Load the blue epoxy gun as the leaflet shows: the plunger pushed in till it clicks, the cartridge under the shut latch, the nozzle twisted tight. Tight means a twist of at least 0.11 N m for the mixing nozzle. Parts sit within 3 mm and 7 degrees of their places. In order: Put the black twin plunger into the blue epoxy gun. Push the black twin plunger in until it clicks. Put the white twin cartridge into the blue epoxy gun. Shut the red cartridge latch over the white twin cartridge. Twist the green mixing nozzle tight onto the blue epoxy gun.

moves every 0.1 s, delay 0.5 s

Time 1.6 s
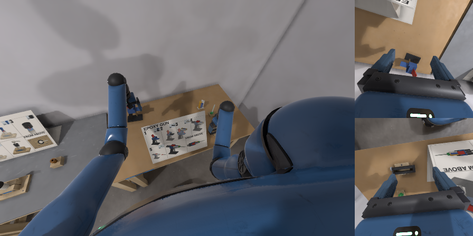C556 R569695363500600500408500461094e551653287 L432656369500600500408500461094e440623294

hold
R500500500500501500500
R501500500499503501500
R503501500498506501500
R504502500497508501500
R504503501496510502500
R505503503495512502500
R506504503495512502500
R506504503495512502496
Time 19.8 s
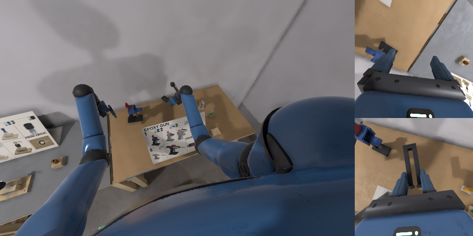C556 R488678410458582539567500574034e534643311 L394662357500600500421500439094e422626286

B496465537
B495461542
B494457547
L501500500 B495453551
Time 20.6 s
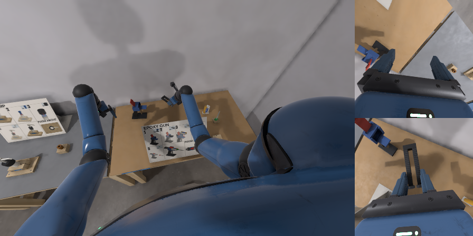C556 R488678410458582539567500574034e534643311 L395662358500600500421500439094e423626286

B494443561
B494443562
B494443561
B494444560
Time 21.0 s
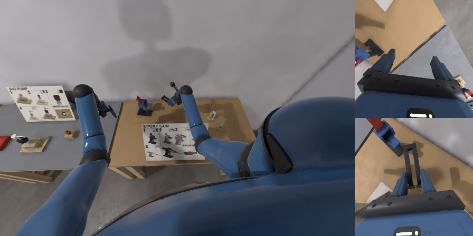C556 R488678410458582539567500574034e535643312 L395663358500600500421500439094e424626285

B494446559
B494447556
B494450553
B495453550
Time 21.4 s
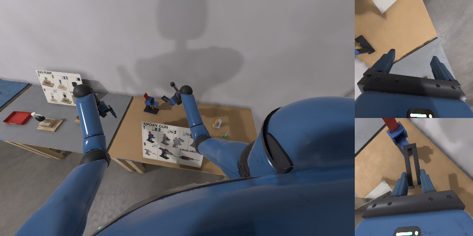C556 R488678410458582539567500574034e534643311 L394662358500600500421500439094e422626286

B495457547
B495461543
B496465537
B496470532
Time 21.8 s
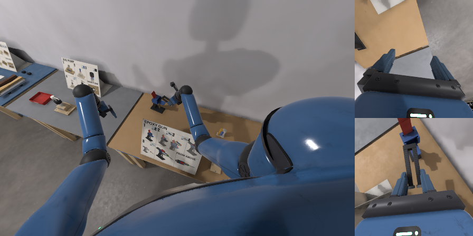C556 R488678410458582539567500574034e534643311 L395662358500600500421500439094e422626286

B496475527
B497480521
B498486515
B499492510
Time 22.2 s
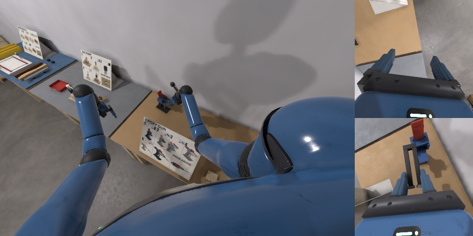C556 R488678410457582539567500574034e533643310 L394662357500600500421500439094e422626286

hold
hold
hold
hold
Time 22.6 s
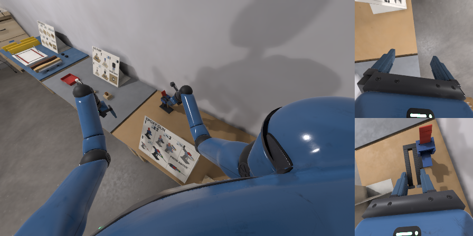C556 R488678410457582539567500574034e534643311 L394662357500600500421500439094e422626286

hold
hold
hold
hold
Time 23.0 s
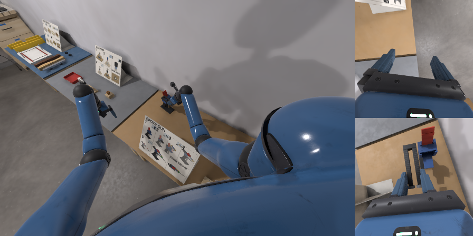C556 R488678410458582539567500574034e534643310 L395663357500600500421500439094e423626286

hold
hold
hold
hold
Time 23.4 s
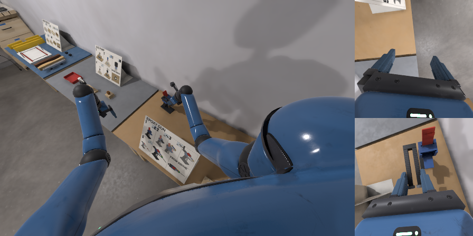C556 R488678410458582539567500574034e534643311 L395663357500600500421500439094e423626286

hold
hold
hold
R503501501
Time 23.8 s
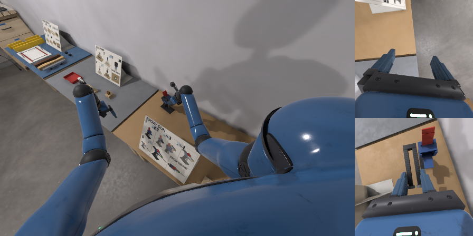C556 R488678410458582539567500574034e534643311 L395663357500600500421500439094e423626286

R506503503
R510505505
R513507506
R514510505
R514512505500501500500
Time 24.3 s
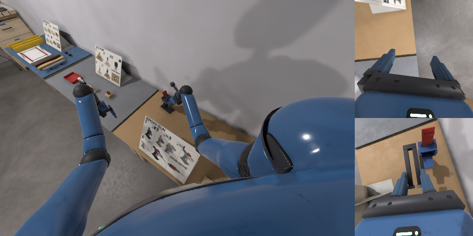C556 R488678410458582539567500574034e534643311 L395663357500600500421500439094e423626286

R514513506
R512514507
R509515508
R507515507
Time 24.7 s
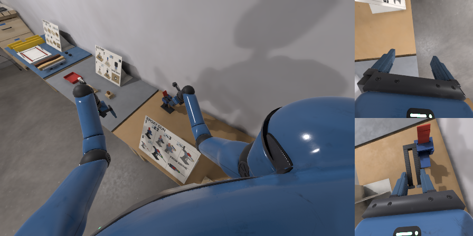C556 R492681412458582539567500574034e536642312 L395663357500600500421500439094e423626286

R505515505
R504516504
R503516503
R502515503
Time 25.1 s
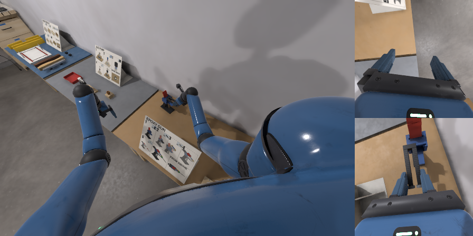C556 R498687415458582539568500574034e538642313 L395663357500600500421500439094e423626286

R500511502
R500507501
R500504500
hold
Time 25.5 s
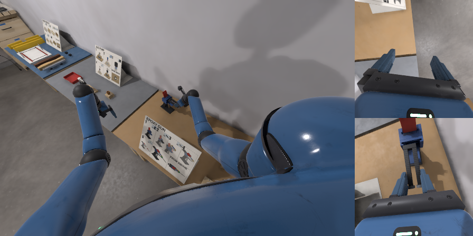C556 R501695418458582539568500574034e538640316 L395663357500600500421500439094e423626286

hold
hold
hold
hold
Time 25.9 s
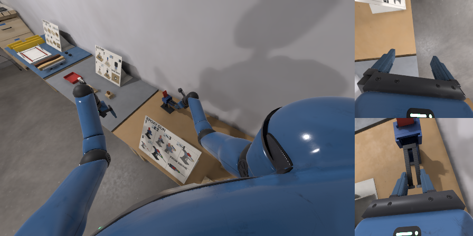C556 R501700418458582539568500573034e538639317 L395663357500600500421500439094e423626286

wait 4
R500500501
R498501502
R497501503
R496500504
R496500504
R496499503
R496500503
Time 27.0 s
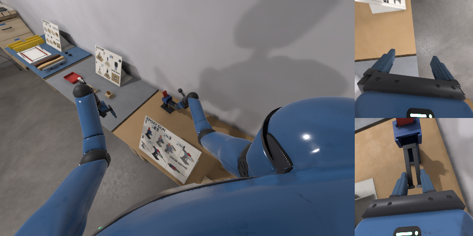C556 R501700419458582539568500573034e538639318 L395663357500600500421500439094e423626286

R495500503
R496499503
R496499503
R497499503
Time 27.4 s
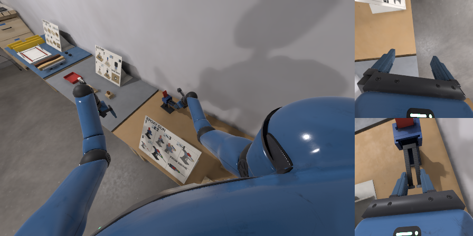C556 R499701420458582539568500573034e537637320 L395663357500600500421500439094e423626286

R498500502
R498499502
hold
hold
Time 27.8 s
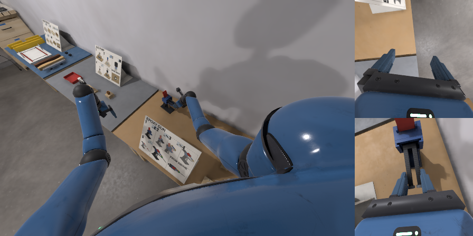C556 R497701422458582539568500573034e536636322 L395663357500600500421500439094e423626286

R499500500
hold
hold
R500500501
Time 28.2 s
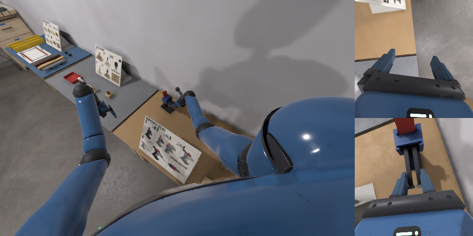C556 R496701423458582539568500573034e535634323 L395663357500600500421500439094e423626286

R499500501
hold
R499500501
R498500501
R498501501
